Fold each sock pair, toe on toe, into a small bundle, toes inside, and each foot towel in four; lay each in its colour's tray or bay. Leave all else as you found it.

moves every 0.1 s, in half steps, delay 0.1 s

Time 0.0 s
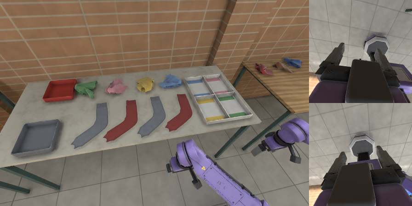C550 R640678322499600499598501520094e712652289 L531680299499600500599501517094e590640241

hold
R500498500 L500496500
R500490500e500490500 L500490500e500490500
R500478500e500478500 L500478500e500478500
R500466500e500466500 L500466500e500464500
R500456500e500456500 L500456500e500456500
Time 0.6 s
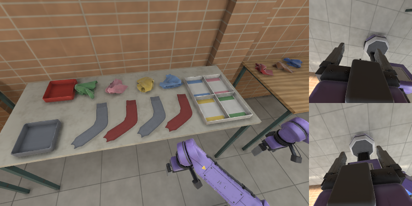C550 R640676322499600499598502520094e712649289 L531678299499600500599501517094e590637241

R500446500e497450499 L500446500e500450500
R500436500e496444495 L500436500e497448499
R499438498e497444497 L500438500e497446499
R502440499e499444498 L502442499e497446499
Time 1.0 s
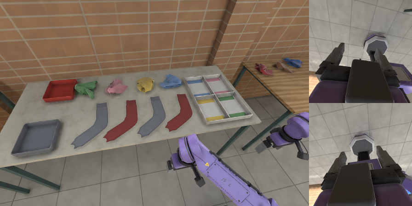C550 R640667322499600499598502520094e711642289 L531670299499600500599501517094e589630241

R500446500e500446500 L500446500e500446500
R501446502e500446500 L500446500e500448500
R500446500e500448500 L500446500e500448500
R500446500e500448500 L500446500e500448500
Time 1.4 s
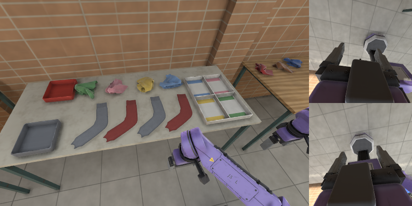C550 R640656322499600499598502520094e711630289 L531659299499600500599501517094e589619241

R500448500e500448500 L500448500e502448499
R500448500e500448500 L500448500e500448500
R500448500e500448500 L500448500e500448500
R500446500e500448500 L500446500e500448500
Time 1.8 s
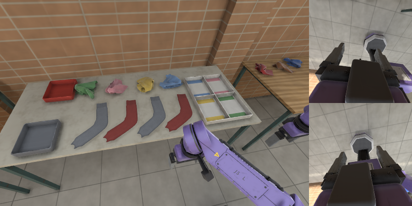C550 R640647322499600499598502520094e711621289 L531649299499600500599501517094e589609241

R500446500e500446500 L500446500e500446500
R502448499e502446499 L502448499e502446499
R502450499e502448499 L502450499e502448499
R500448500e500450500 L500448500e500450500
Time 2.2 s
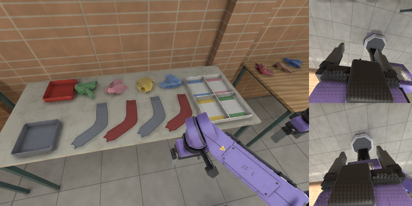C550 R640637322499600499598501520094e711611289 L531640299499600500599501517094e589600241

R500448500e500448500 L500448500e500448500
R500448500e500448500 L500448500e500448500
R500450500e500448500 L500450500e500448500
R500450500e501450502 L500450500e500448500
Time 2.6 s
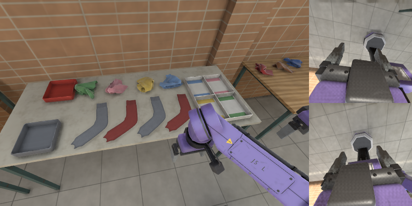C550 R640629322499600499598501520094e711604289 L531632299499600500599501517094e589593241

R500456500e503450503 L500456500e503448501
R500466500e507458506 L500466500e504454500
R500478500e504472505 L500478500e504470500
hold
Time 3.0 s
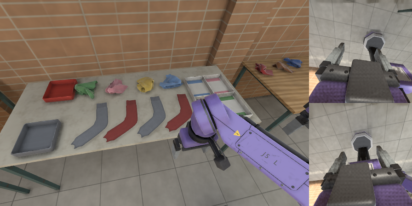C550 R640621322499600499598502520094e712595289 L531624299499600500599501517094e590583241

L500496500
hold
hold
hold
B501500503
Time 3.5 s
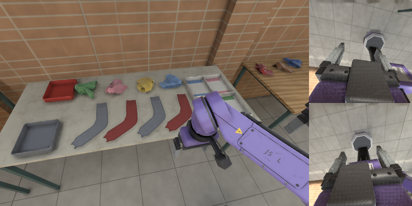C550 R640620322499600499598501520094e712594289 L531623299499600500599501517094e590583241

B503500508
R500500500 B506500515
B509500522
B512500529
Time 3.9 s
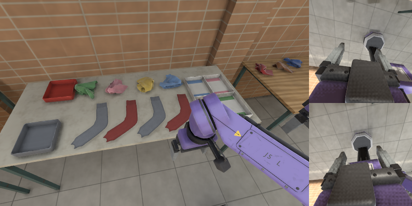C550 R635620324499600499597502524094e708594294 L527623296499600500598501521094e588583241

L497500499 B515500536
R498500501 B517501542
B519501549
B521501553
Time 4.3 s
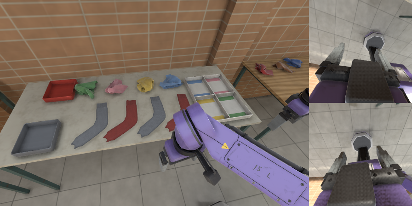C550 R623620327499600499594502534094e700594303 L518623289499600499595501531094e585582240

R497500499 B524501558
B526502564
B528502569
L497502499 B529502571
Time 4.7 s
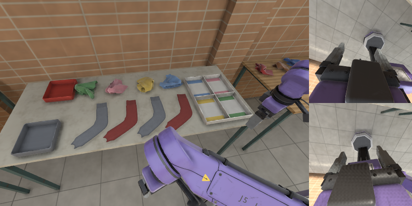C550 R600621330499600498586502551094e682594320 L504623273499600499588501548094e579582237

B531502574
R499498498 B532502578
L499500498 B533503581
L499500498 B534503584
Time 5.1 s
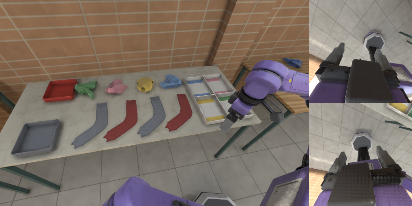C550 R572620328499600498573502569094e654594336 L491623251499600499575501566094e573582233

B534503584
B535503584
B535503585
B535503585
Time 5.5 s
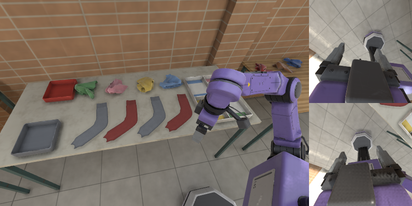C550 R541620318500600498553502585094e619594347 L483623223500600499556501583094e566582226

R499500498 B534503584
B534503582
B533503580
B532503578
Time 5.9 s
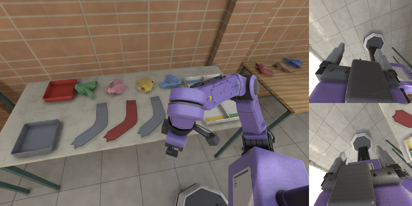C550 R514620301500600498530501595094e582594348 L482623194500600499533501594094e562582218

B531503575
B529503571
B527502567
B526502562
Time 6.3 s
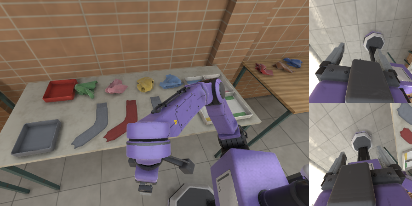C550 R495621280501600498508501600094e550594341 L487623169500600499511501599094e560582210

B524502558
R501500502 B522502553
B519502547
L501498502 B517502542
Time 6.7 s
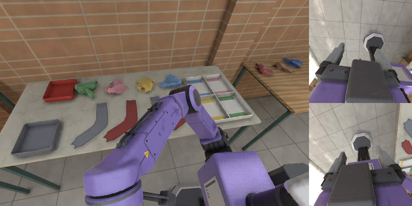C550 R483621262501600499491501600094e526594331 L494623151500600499494501600094e559582204

B515501536
B512501529
L499500503 B509501523
R502500504 B506501518
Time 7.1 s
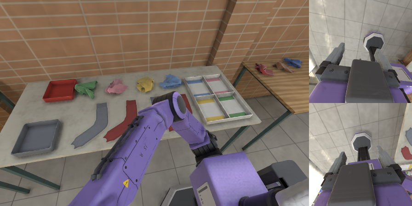C550 R478621251501600499481501598094e513594323 L500623142500600499484501599094e559582200

B503501511
R502498504 L501498502 B501501504
B502501498
B505501490
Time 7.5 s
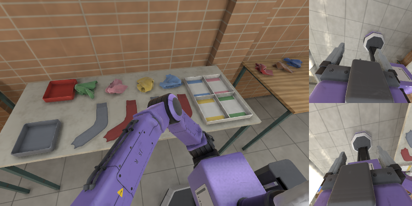C550 R477620248501600499479501598094e509594321 L501623140500600499482501598094e559582199

B508501481
L496502500 B511501472
L494502502 B513501464
R499500503 L497500503 B516500456
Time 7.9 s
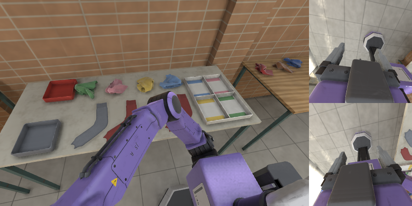C550 R473620253501600499484501599094e509594323 L491623143500600499487501599094e553582200

B519500449
R499500503 B522500442
L496500502 B524499434
R499502503 B526499427
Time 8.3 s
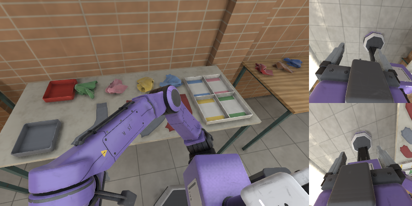C550 R465620266501600499497501600094e509594331 L468623155500600499501501600094e538583202

B528498422
B530498417
B531497413
R499500503 L499500503 B533497411
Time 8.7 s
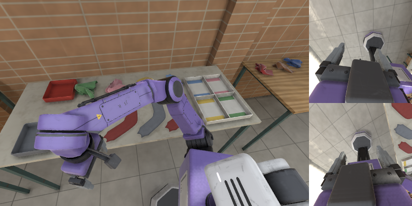C550 R456620289501600498517501598094e513594343 L437623180500600499521501598094e516583211

B534496409
B535496408
B535496407
B536496409
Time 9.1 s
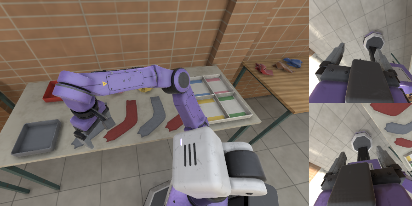C550 R453621319500600498542501591094e521594356 L406623218500600499545501589094e491583227

L503498501 B536495409
B536495410
B535496414
B535496418
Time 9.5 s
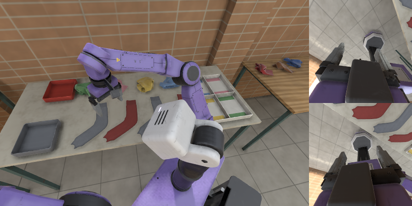C550 R458621353500600498567502575094e536594369 L384623270500600499569501572094e466583258

B534496419
B532496422
B531496428
B529497433
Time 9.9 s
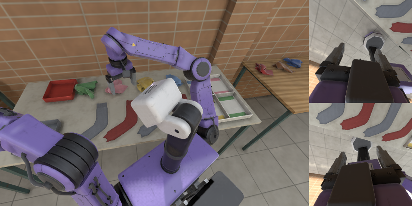C550 R468621376499600498581501559094e546594375 L378623311499600499583501556094e457583278

L501498497 B527497437
B525497441
B524497446
L501500497 B521497452
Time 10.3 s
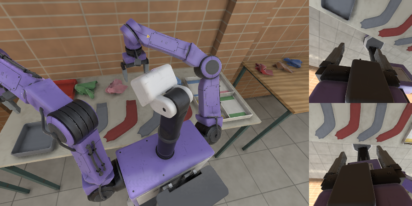C550 R481621395499600499591502542094e557594379 L380623348499600499592501539094e451583302

R499498498 B518498458
B515498464
B513498470
B510498475
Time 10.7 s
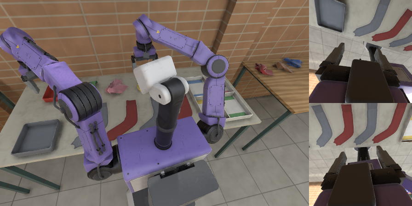C550 R491620406499600499595502530094e565594380 L385623372499600499596501527094e449583318

B507498482
R497500499 L498498496 B504498489
hold
R498500496
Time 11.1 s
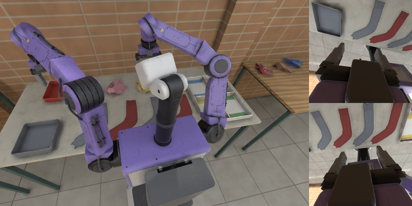C550 R494620409499600499596502526094e568594381 L387623380499600499597501523094e449583325

hold
hold
hold
hold
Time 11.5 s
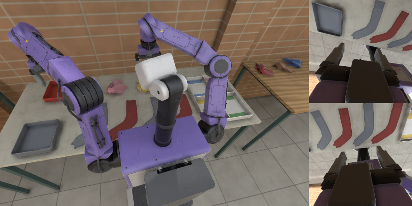C550 R494620409499600499596501526094e568594381 L387623379499600500597501523094e449582325

hold
hold
B500500500
R500502504502500499500
R501506513504500500500
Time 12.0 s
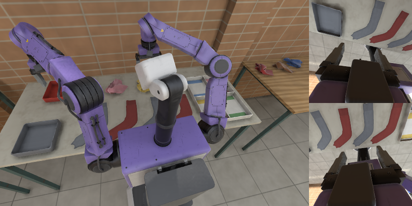C550 R495620409499600499597501526094e569594380 L387623380499600500597501523094e449582325

R499510524511502500500
R497516540518502501500
R496520554525504503500
R493524568529504503500
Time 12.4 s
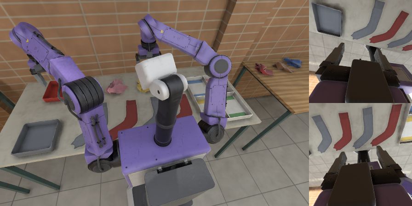C550 R494622413499600504597500525094e569595381 L387623380499600500597501523094e449582325

R491526579536504504500
R485526590542502507500
R479524597547500509500
R473520602551496514500
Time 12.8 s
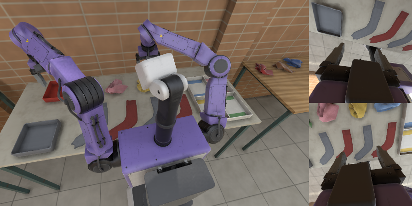C550 R493626426497597524597498523094e570597384 L387623380499600500597501523094e449582325

R465516603554492517500
R455510601557488522500
R443502593556484527500e516526524
R431498578556476531500e518526523
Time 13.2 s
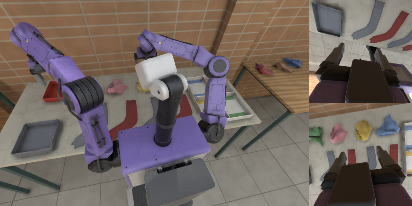C550 R487630443487584552597499526094e572601388 L387623380499600500597501523094e449582325

R418492559554468536500e521528524
R409490535551460540500e522534528
R402490508547452541500e524536527
R403482486546444539500e527534524
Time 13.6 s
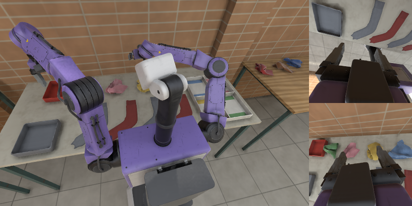C550 R474629455462559571590507542094e574606392 L387623380499600500597501523094e449582325

R421458476550438533500e534526514
R450432479559436523500e544520506
R483426490563438517500e552516500
R507446497559442512500e556520501
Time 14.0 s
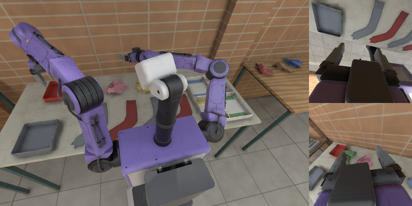C550 R460623453429527565569506572094e579610395 L387623380499600500597501523094e449582325

R527486498547444504500e558524500
R541530494534444493500
R553574487524446479500e556532501
R567610483516448465500e556534499
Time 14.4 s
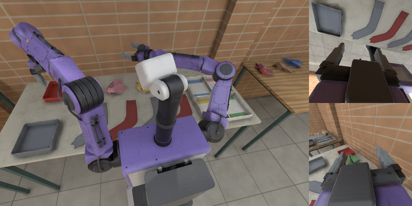C550 R463618452410507543541483590094e589614395 L387623380499600500597501523094e449582325

R584646483508452451500e552532496
R605670487501460439500e549530493
R624686492495468431500e546528492
R644692497490476424500e544528491
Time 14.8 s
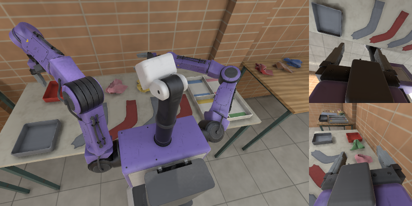C550 R476640449405528517508470595094e598619394 L387623380499600500597501523094e449582325

R663688502486484419500e539526490
R675678506485490417500e536522487
R685662508488498418500e532522489
R688644509489502420500e530524490
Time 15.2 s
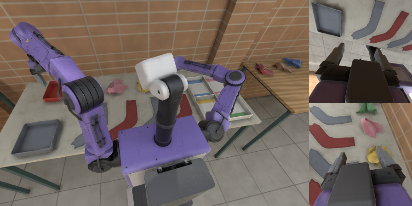C550 R506676449431572502483480597094e607626392 L387623380499600500597501523094e449582325

R685624508490506424500e526520489
R676602508491508430500e522518491
R662582505494510438500e520514490
R645564505496510443500e518512491
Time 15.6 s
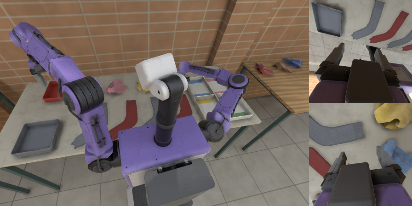C550 R537697451467594499480494598094e612629390 L387623380499600500597501523094e449583325

R624548503497510451500e514510492
R602534501499508460500e509508496
R579524502499506470500e507506497
R553514502500504478500e504504498
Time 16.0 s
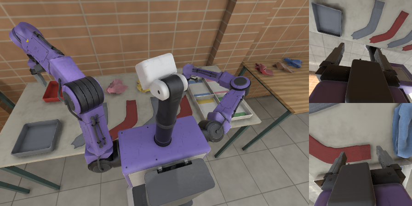C550 R556705451491600499485500599094e614631389 L387623380499600500597501523094e449582325

R529508501
hold
hold
hold
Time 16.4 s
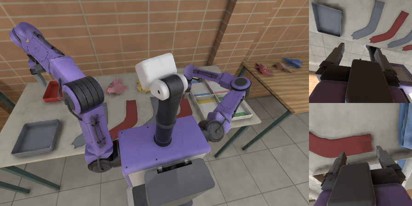C550 R563707451500600499486501599094e615632388 L387623380499600500597501523094e449582325

hold
L502504504498502501500
L506514510494506500500
L515528520488512503500e501506517
L523546529480520504500e500508526
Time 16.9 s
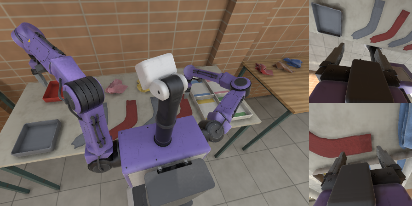C550 R563707451500600499486501599094e615632388 L388625381498600496598502520094e449583326

L534564540472528505500e499512535
R502500499 L544582549464536506500e498516548
L555598555460544508500e499522556
L565612558456552507500e502528562
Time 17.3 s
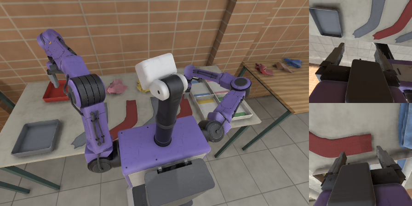C550 R563707451500600499486501599094e615632388 L394636388493598480600507502094e449585331

L576626558453560506500e502536568
L590638556450568505500e504542572
L604648553450576505500e504548574
L619654546452584500500e506554573
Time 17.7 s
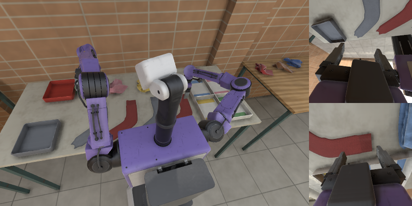C550 R563707451501600499486501599094e615632388 L410661399475586456591505458094e450593347

R500500500 L635658540455590495500e508558572
L650658529459596489500e509564570
L667654518463598485500e510566565
L682646505469598478500e512570560
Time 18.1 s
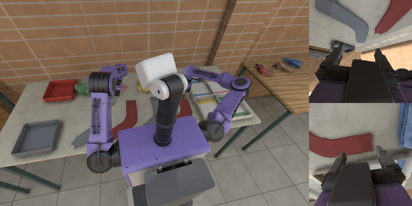C550 R563707451500600499486501599094e615632388 L431686405455576453560487421094e451601356

L699634494474596469500e511572554
L709616481480594463500e511572547
L717594469486590456500e509570542
L718570462491584452500e506566536
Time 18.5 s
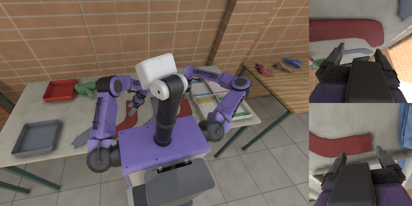C550 R563707451500600499486501599094e615632388 L466709404446579471503467405094e453614367

L715546455496574448500e507564532
L705522452499566446500e504562526
L692500451501556445500e502556521
L672482455505548448500e503552518
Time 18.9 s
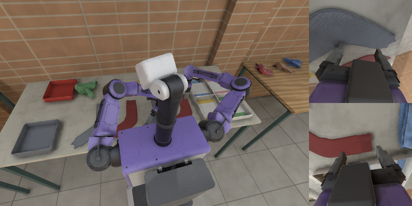C550 R563707451500600499486501599094e615632388 L504717397463592490452472417094e456625372

L651468462506540452500e502546514
L625462468506532456500e501540513
L602462473504524464500e499534509
L576466480503518471500e500524506
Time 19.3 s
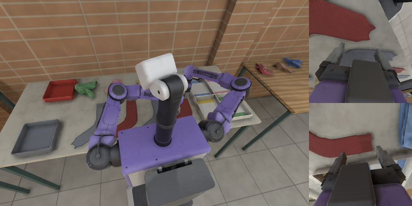C550 R563707451500600499486501599094e615632388 L530711390489599499428491431094e457634375

L551474488502512480500e500518504
L530484494e499512503
hold
L504498498501500497500
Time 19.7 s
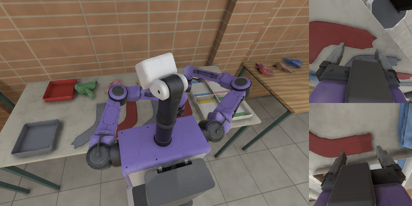C550 R563707451500600499486501599094e615631388 L539707388500600501423500436094e457637376

hold
hold
hold
R500508500499500498492 L498510501500500500492
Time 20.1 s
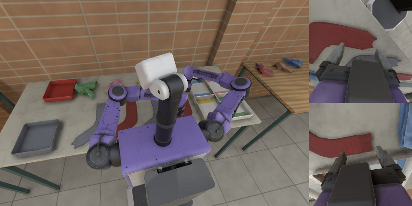C550 R563707451500600499486501599094e615632388 L539707388501600501423501436094e457638376

R500518500499500498483 L500522500500500500483
R500530500 L499532498
R500536500500500500475 L501538497500500500492
R502538499 L501542497
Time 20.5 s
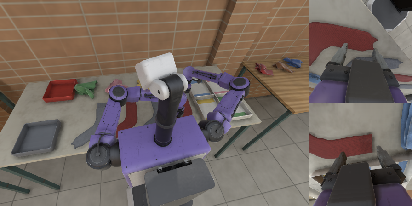C550 R563711451501600498486502599086e614632390 L539711388501600501423501436069e457640376

R503538501501500502474 L501544497500500500491
R503534501 L501540497
R502532499 L499534498e503524503
R500528500 L499528498
